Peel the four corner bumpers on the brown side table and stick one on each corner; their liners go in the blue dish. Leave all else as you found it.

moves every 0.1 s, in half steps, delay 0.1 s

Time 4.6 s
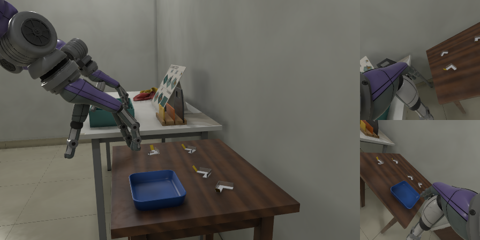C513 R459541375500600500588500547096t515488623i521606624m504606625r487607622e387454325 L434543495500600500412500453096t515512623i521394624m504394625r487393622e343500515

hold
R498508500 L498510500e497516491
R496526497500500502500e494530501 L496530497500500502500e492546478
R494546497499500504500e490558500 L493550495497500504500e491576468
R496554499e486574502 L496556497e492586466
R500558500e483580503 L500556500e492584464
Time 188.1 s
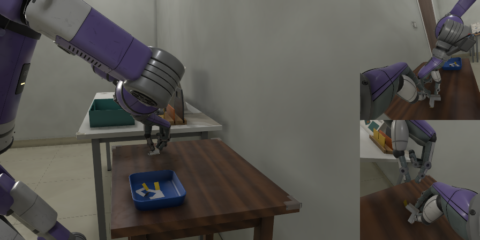C513 R476573473496599511580497560012t514534624i524560625m506561625r490541566e484509383 L471555487505589455419530551001t515464625i516442626m506456575r490459565e389483535

L507490505493474529500
L507492505493474527500
L505494505493476529500
L505494505493476529500
Rt503493501 L505494505493474527500
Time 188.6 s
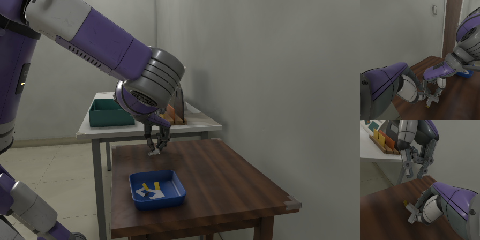C513 R476573473496599511580497560012t514534624i524560625m506561625r490541566e484509383 L472552488493586449405509529001t515464625i516442626m506456575r490459565e391478536

L505496505493472527500
L506498503495472528500
L504500503496472526500
L503500505498472526500
L503502505498472526500
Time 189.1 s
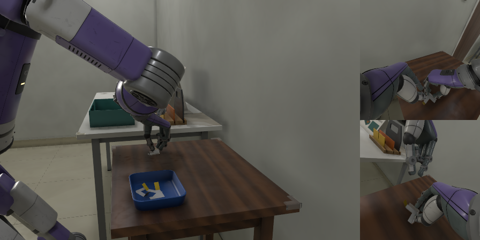C513 R476573473496599511580497560012t514533624i524560625m506560625r490541566e484509383 L472551488486580442401486504001t515464625i516442626m506456575r490459565e392476537

L504502503498470524500
Rt504494502 L504504503498470524500
Rt504495502 L502506502500470524500
L502508502500470522500
Rm501500501 L501508504502468523500
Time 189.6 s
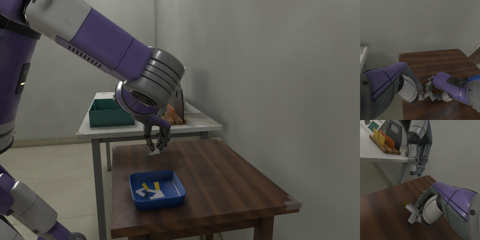C513 R476573473496599511580497560012t514533624i524560625m506560625r490541566e484509383 L473551489484576437409464479001t515465625i516442626m506456575r490459565e393477537

L501508504502470523500
L502506502502482514500
hold
Rt503496502
hold
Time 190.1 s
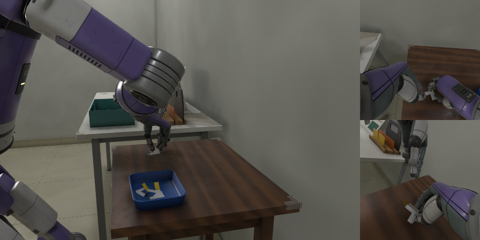C513 R476573472496599511580497560012t515533624i524560625m507560625r490541566e484509383 L473553489486575435421452462001t515465625i516442626m506456575r490459565e394479536

Rm499501500 L502502502500498502500
L502506502501486508500
L502510502501474516500
L500512500502470521500
L500514500504470521500
L500516502506470521500
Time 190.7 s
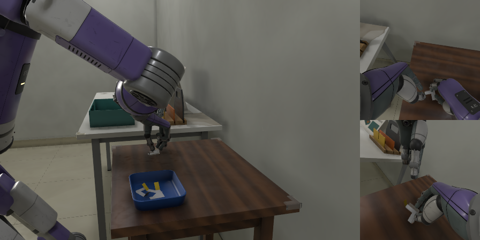C513 R476573472496599511580497560011t515534624i524560625m506561625r490541566e484509383 L473554489488574434434445450001t515465625i516442626m506456575r490459565e395482536

L500518502506468521500
L500518500506468521500
Rm500499500 L500516500508470522500
L500516500508470522500
Rt503494502m501499500 L500518500509470520500
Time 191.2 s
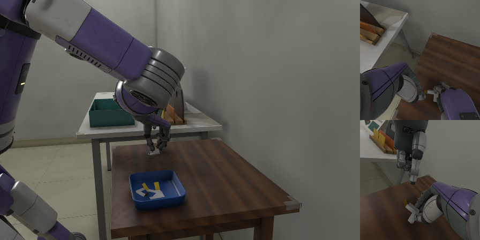C513 R476573472496599511580497560011t515534624i524560625m506561625r490541566e484509383 L472558489493576436463438431001t515465625i516442626m506456575r490459565e399490534

L500518500507468519500
L500518500507468519500
L500518500506470521500
L500518500508470522500
Rm499501500 L500516500509470520500
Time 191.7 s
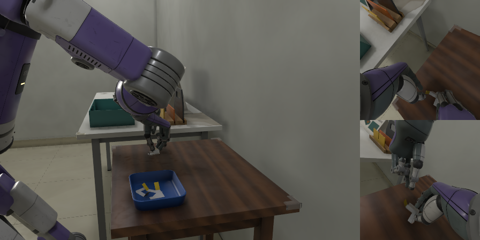C513 R476573472496599511580497560011t514534624i524560625m507560625r490541566e484509383 L472563489496579439497439421001t515465625i516442626m506456575r490459565e405499530

L500518500507468519500
L500518500506468521500e531520485
L500516500507472519500
Rt503493502 L502512500505476515500
L500512500504482513500
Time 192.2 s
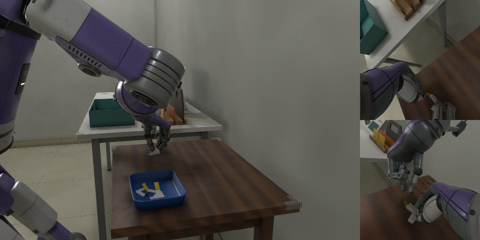C513 R476573472496599511580497560011t515534624i524560625m506561625r490541566e484509383 L472567489498583444530447421001t515465625i516442626m506456575r490459565e413505526

L502508502503490509500
hold
hold
hold
hold
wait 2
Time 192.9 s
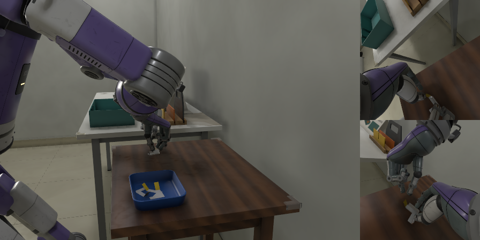C513 R476573473496599511580497560012t514534624i524560625m506561625r490541566e484509383 L472568489498584446541451423001t515465625i516442626m506456575r490459565e415507524

L497514493
L496526485
L497532483
L499530484
L502524486
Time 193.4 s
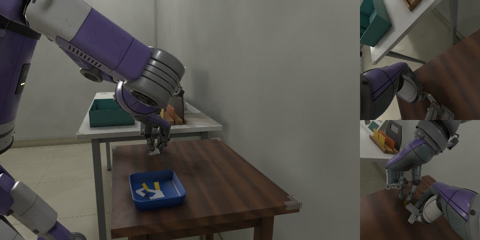C513 R476573473496599511580497560012t514534624i524560625m506561625r490541566e484509383 L471573486498584446541451423001t515465625i516442626m506456575r490459565e415509523

Rt503493501 L506518491
L505510497
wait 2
Li499497501
Rm501500500 Lt500495500i500500501
Lt500493500i500503501
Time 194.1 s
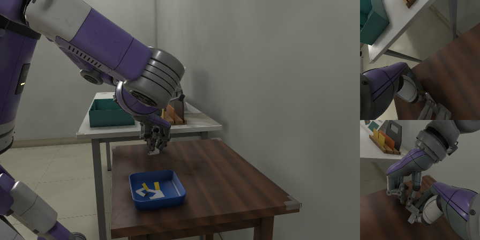C513 R476573473496599511580497560012t515533624i524560625m506561625r490541566e484509383 L471576484498584446541451423000t515464625i516444625m506456575r490459565e416512521

L500502498i500503501
Lt500497499i500503500
Rt503494503 Lt502490496i502509496m500500498r500500499
Rm500499501 Lt502481492i503518491m500500497r500500497
Lt502478490i504520489m500500497
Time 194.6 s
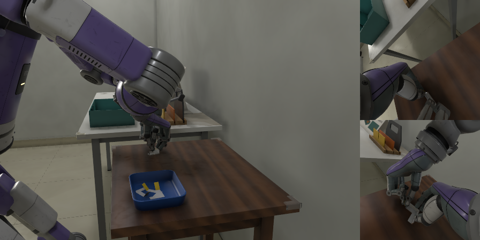C513 R476573473496599511580497560012t515534624i524560625m507561625r490541566e484509383 L471576483498584446541451423000t515458624i517448626m506456573r490459565e416512521

Rm499500500 Lt501487495i501513494m500500497r500500497
Lt500489496i498511495m500500497r500500497
Lt501491497i500511496m500500497
Lm500500497r500500497
Lm500500497
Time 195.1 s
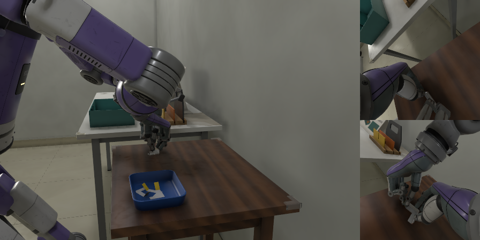C513 R476573473496599511580497560011t514534625i524560625m506560625r490541566e484509383 L471576483498584446541451423000t515457624i517447625m506456569r490459560e416512521

Rt503493501 Lm500500497r500499497
hold
Lm500500497r500499498
hold
L502496500m500499498r500499499
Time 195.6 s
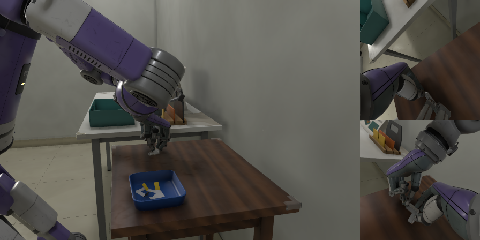C513 R476573473496599511580497560012t515533624i524560625m506560625r490541566e484509383 L471576483498584446541451423000t515458624i517447625m507456564r490458557e416512521

L505488497
Rm501500500 L505482495498500498500
L505480497496500497500
L502474502496500497500t501487495i502513494
Rt503494502 L499470506496500499500t501484494i502516493
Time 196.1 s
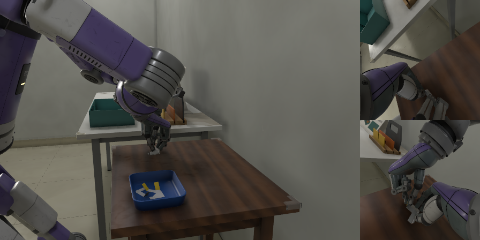C513 R476573472496599511580497560012t514533624i524560625m507560625r490541566e484509383 L472572482499583445540450423000t516459624i517447625m507455563r490457556e416511521

L496466513494500499500t501481492i503518491
Rm499500500 L493466517t502482492
L496484513498500500500t502481492i503517492
Rt503494502 L499498506498500500500t503480491i503519491
Lt503479490i503520490
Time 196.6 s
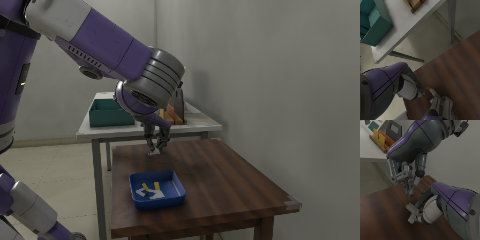C513 R476573473496599511580497560011t514534624i524560625m506560625r490541566e484509383 L471565485500582442539447425000t514456624i518449625m507455563r490457556e414507525

Lt504478490i503522489
Lt504479491i503521490
Lt504482492i503518492
Lt504484494i502516493
Lt504486495i502514494
L502500500t503487495i499512494
Lt504494497i496505497
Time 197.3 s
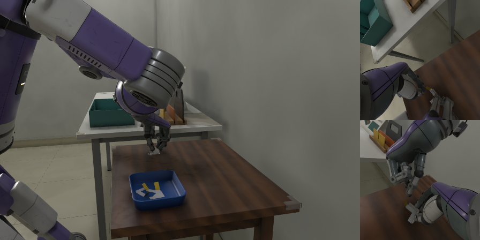C513 R476573473496599511580497560011t514534624i524560625m506560625r490541566e484509383 L471565485500582442539447425000t512450622i523454623m507455563r490457556e413507525

Lt506495498
Lt507495499
Lt507499500i500501499m500500502r500501502
Lt507507502i499494502m500500505r500502506
Lt507513503i498489503m500503508r500503507
Lm500501509r500502507
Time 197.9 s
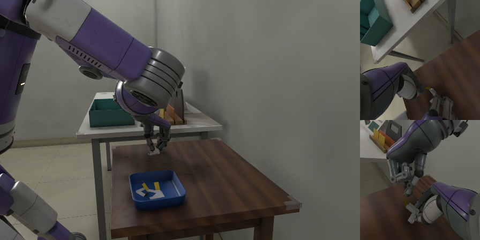C513 R476573473496599511580497560011t514534624i524560625m506560625r490541566e484509383 L471565484500582442539447425000t509452621i519453623m506455565r490459558e414507525

Li498490502r500500505
hold
Lt500502500
L502506502m500500501
L502520502502500500500
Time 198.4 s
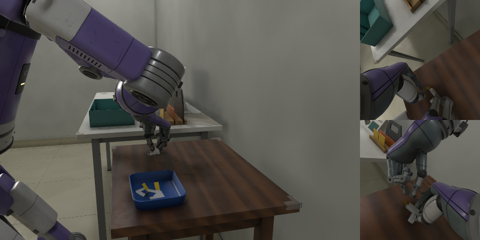C513 R476573473496599511580497560011t514534624i524560625m506560625r490541566e484509383 L471565484500582442539447425000t515464624i516442625m506456574r490460566e414507525

L502536502506500503500
L502544500506500503500
L502544498506500503500
L503534494
L505522493
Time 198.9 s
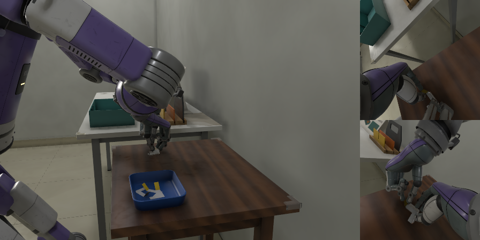C513 R476573473496599511580497560011t515534624i524560625m506560625r490541566e484509383 L471574484498584445540451423000t515464624i516442625m506456574r490460566e415511522

L505512495
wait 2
Li499496502
hold
Rt504494502 Li498495502
Rt504494503 Lt500498500i499498501
Lt500496500i500502501
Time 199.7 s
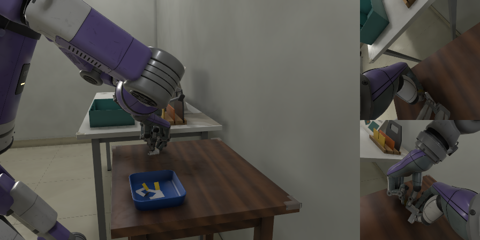C513 R476573472496599511580497560011t515534624i524560625m506560625r490541566e484509383 L472576483498584446540451423000t515464624i516445625m506456574r490460566e416512521

Li500503501
Rt503493502 Lt500496500i500498500
Lt501496500i500497500
Lt501500500i500501500
Lt501493497i501509497m500500498r500500499
Rt503492501 Lt502485494i503516493m500500497r500500497
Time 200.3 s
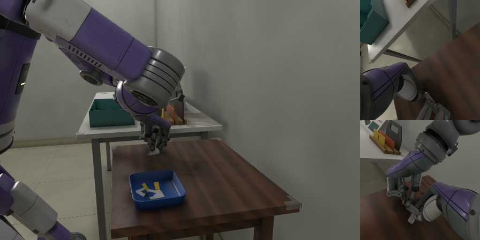C513 R476573473496599511580497560011t514534625i524560625m506560625r490541566e484509383 L472576483498584446540451423000t515461625i517449626m506456574r490460566e416512521

Lt502480492i504520491m500500497
Lt502481492m500500497r500500497
L502500498m500500497r500500497
Rt503493501 L502496498m500500497
L502490498t502483493m500500497r500500497
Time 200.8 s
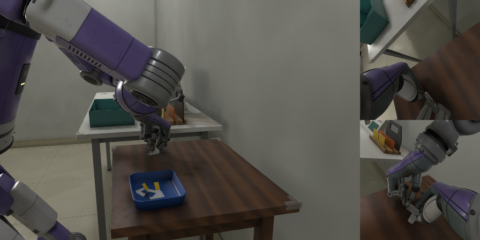C513 R476573473496599511580497560012t514534625i524560625m506560625r490541566e484509383 L471576483498584446540451423000t515459624i517450625m507456570r490460562e416512521

L505486497
L505484495i504520491m500500497r500499497
L505484493
L505486493m500500497r500499498
L505488493496500497500
